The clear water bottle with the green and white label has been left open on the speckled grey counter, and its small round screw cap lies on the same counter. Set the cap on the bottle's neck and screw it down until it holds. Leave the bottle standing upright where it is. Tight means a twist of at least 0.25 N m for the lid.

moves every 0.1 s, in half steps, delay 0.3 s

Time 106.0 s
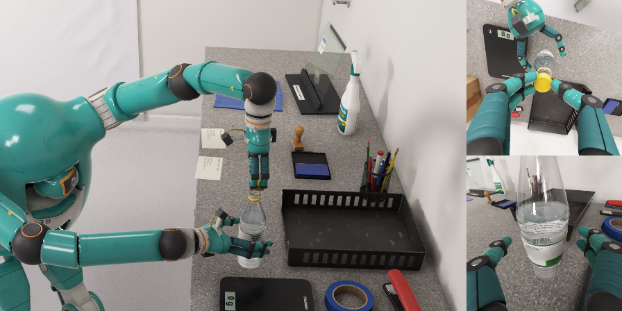C532 R527761574578527556558501419106t500438645i512561647m488561647e407743535 L527721575502600498484502599021t500519645i512482646m488479647e483688632

Rt500510500i500488500m500488500 L500518500
Ri500488500m500488500 L500518500
Rt500502500i500488500m500488500 L500514500
Rt500504500i500488500m500488500 L500510500
Rt500507500i500495500m500495500 L502508499
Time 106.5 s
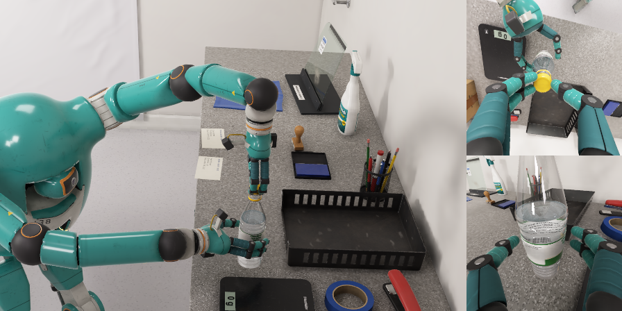C532 R527761573578527556558501419081t500451645i512549647m488549647e406743535 L527725575501600499484501599021t500519645i512482646m488479647e484689633

Rt500509500i500495500m500495500
Rt500509500i500495500m500496500 L500502500
Rt500501500i500497500m500497500
Rt500508499i500491499m500491499
Rt500519496i500483497m500484497 L502502499500504500500
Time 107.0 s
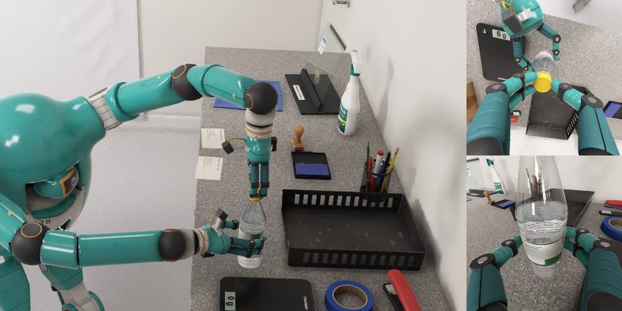C532 R527761573578527556558501419061t500459645i512537647m488537647e406743535 L527727575501600499484501599021t500519645i512482646m488479647e485689634

Rt500525494i500479495m500480495 L502502499500528500500
Rt500522495i500481496m500482496 L502502499500554500500
Rt500522495i500479496m500480496 L502502501502574499500
Rt500519496i500482496m500482496 L502504501502584499500
Rt500517497i500484497m500484497 L502504501499588498500
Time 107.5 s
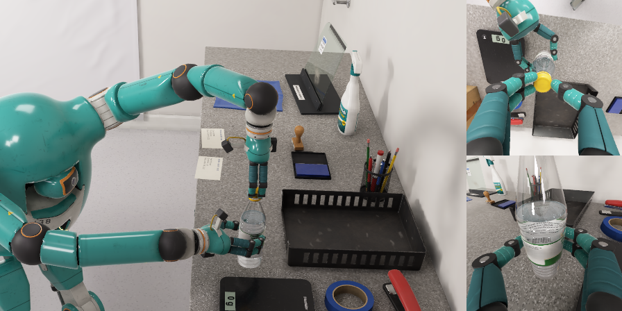C532 R527761573578527556558501418055t500463645i512535646m488534646e406743535 L527727575501600499498501600021t500519645i512482646m488479647e485689634

Rt500515497i500485497m500486497 L502502501499590498500
Rt500514498i500486498m500487498 L502502501502588499500
Rt500513498i500487498 L502504499502588499500
L503504497501588498500
Rt500513498m500488498 L502502499501588498500
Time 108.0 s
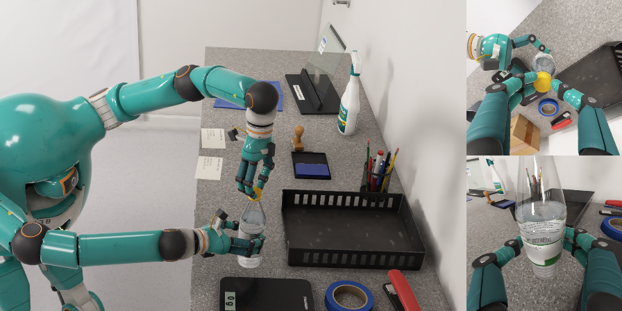C532 R527761573578527556558500419055t500462645i512534647m488534646e406743535 L528727575501600498570500572021t500519645i512482646m488479647e487690635

L501502498502588499500t500476489m500524490
L501502498502590499500
L501502498501590498500
L501504498499588498500
L501502498500588500500
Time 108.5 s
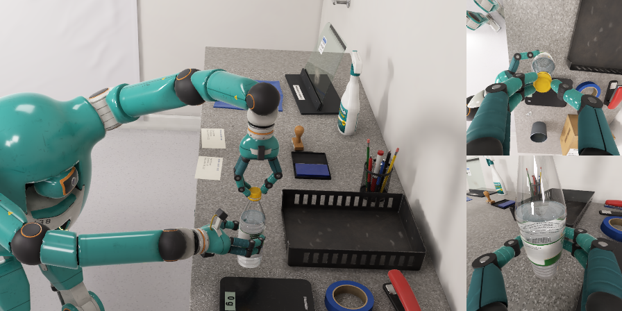C532 R527761573578527556558500419055t500462645i512534647m488534646e406743535 L528727575500600499600500498021t500519645i512482646m488479646e487692634

L501502498502588499500
L501502498501588498500
L501502498499590498500
L501502498500588500500
L501502498500588500500
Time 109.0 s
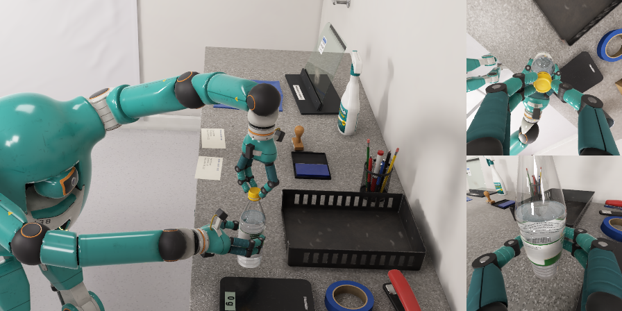C532 R527761573578527556558501419055t500462645i512534647m488534646e406743535 L529727575501600499566499424021t500519645i512482646m488479646e487694633

L499504496499588498500
L499502498499590498500
L499502498501590498500
L499502498502588499500
L498504499500588500500
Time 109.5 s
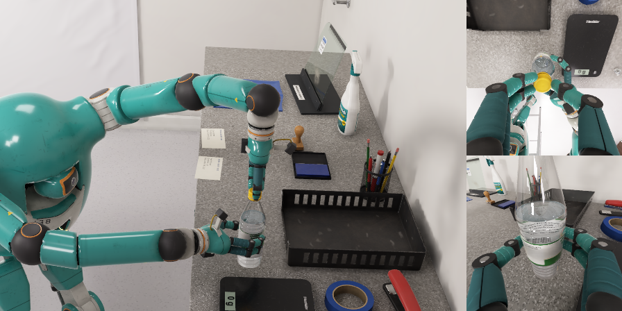C532 R527761573578527556558501419056t500462645i512534647m488534646e406743535 L528728574501600499489499401021t500519645i512482646m488479646e488695632

L498504501500588500500
L500502500499588498500
L500502500499584498500
L500502500500578500500
L500502500502576499500
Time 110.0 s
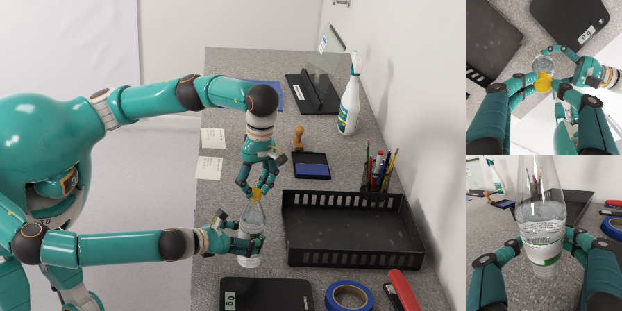C532 R527761573578527556558501419056t500462645i512534647m488534646e406743535 L528728574501600499419500442021t500519645i512482646m488479646e488696632

L498502501502570499500
L498502501500554500500
R500500500500500500500t500515497m500488498 L500500500500498500500
hold
hold
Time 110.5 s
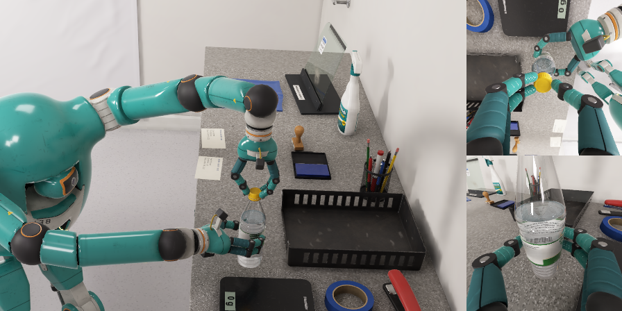C532 R527761573579527555557501418056t500461646i512534646m488533646e406743534 L527728574501600500400501506021t500519645i512482646m488480646e489696633

hold
hold
Rt500514497i500489498m500490498 Lt500477490i500516494m500521491
Rt500506499i500495499m500495499 Lt500489496i500507498m500510497
Rt500499500i500501500m500501500 Lt500501500i500499500m500500501
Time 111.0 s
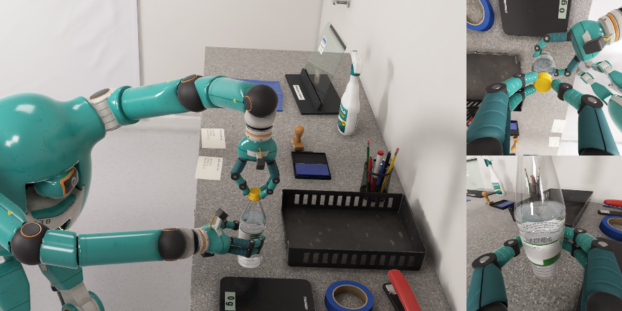C532 R527761573579527555557501418055t500461646i512534646m488533646e406743534 L527728574501600500400501500021t500519645i512482646m488480646e489696633

Rt500498500i500502500m500502500 Lt500502500i500498500m500499500
Rt500498500i500503500m500503500 Lt500503500i500497500m500497500
Rt500497500i500504500m500504500 Lt500503500i500497500m500497500
Rt500491500i500512500m500512500 Lt500510500i500490500m500490500
Rt500483500i500518500m500519500 Lt500514500i500486500m500486499
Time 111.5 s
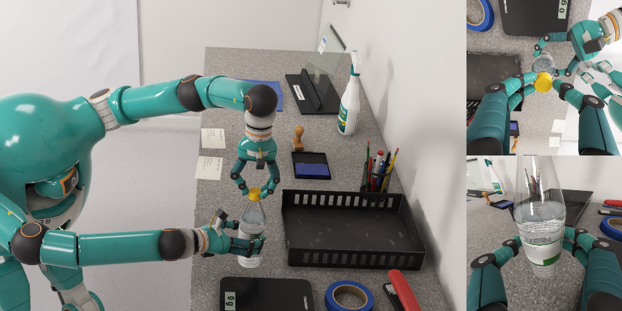C532 R527761573579527555557501418060t500459646i512536646m488535646e406743534 L527728574501600500400501500026t500522645i512480646m488478647e489696633

Rt500485500i500518500m500519500 Lm500489500
Lm500494500
hold
Rm500502500
hold
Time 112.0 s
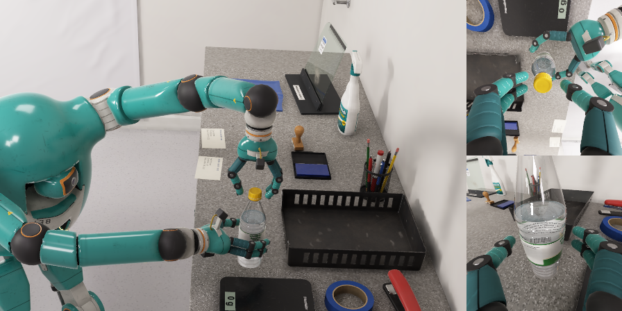C532 R527761573579527555557501418095t500443646i512554647m488555647e406743534 L527728574501600500400501500053t500535645i512466646m488465647e489696633

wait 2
R495498497 L500496500
R490496492 L500490500
R474492482 L498476501497500497500
R457486470 L495462503494500493500
R444480461 L487452512492500492500
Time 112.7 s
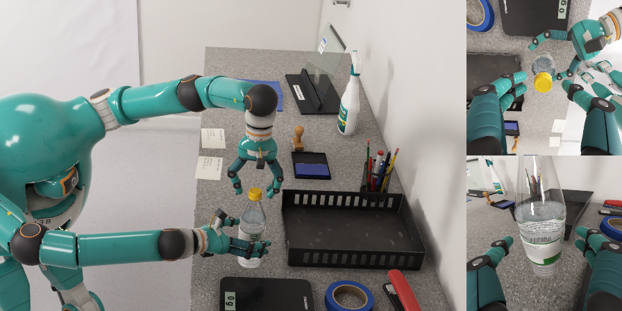C532 R526760573579527555557501418100t500441646i512557647m488558646e406743534 L528727574501600500400501500055t500537645i512465646m488464647e489696633

R437480457 L479448522492500492500
R442482462 L474452528492500494500
R454484469e456484466 L472464526495500495500
R472488479 L478480520497500497500
R484494486 L487490514
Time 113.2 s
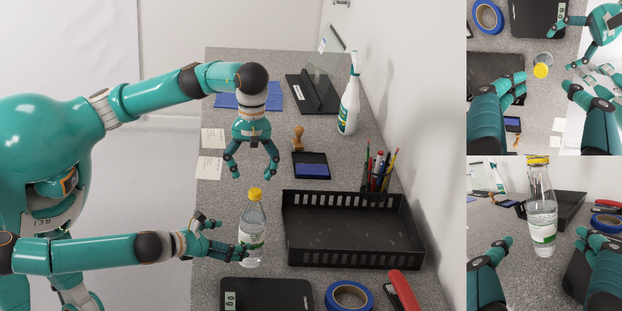C532 R513756563579527555557500418100t500441646i512557647m488558646e394740522 L524716577507600493400507500055t500537645i512465646m488464647e489691640

L493496506
hold
R500500500
hold
hold
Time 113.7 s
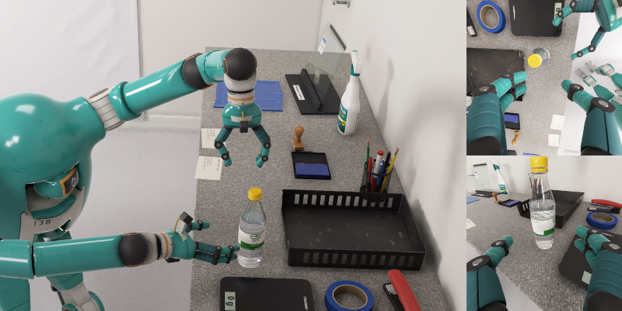C532 R507754559579527555557501418100t500441646i512557647m488558646e387738517 L520712581510599491400510500055t500537645i512465646m488464647e491688648

hold
hold
hold
hold
hold
